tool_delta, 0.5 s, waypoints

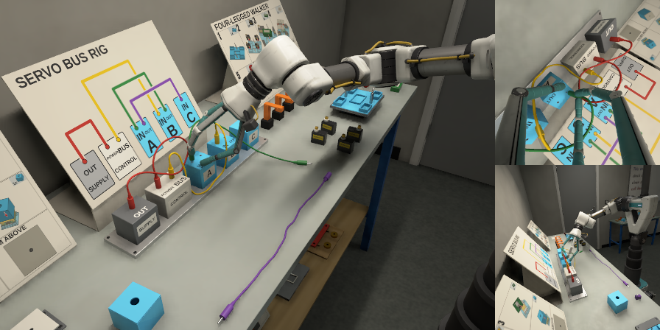R -131 501 771, -68 73 -1, -72 -66 22, 21, tips 0 -36 200, 4 -2 194, -8 7 196. Base. Camera 610, 0 57 82, 100 1 0

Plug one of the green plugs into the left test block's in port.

R500504495501500500485i492500498m507495497 B500500500
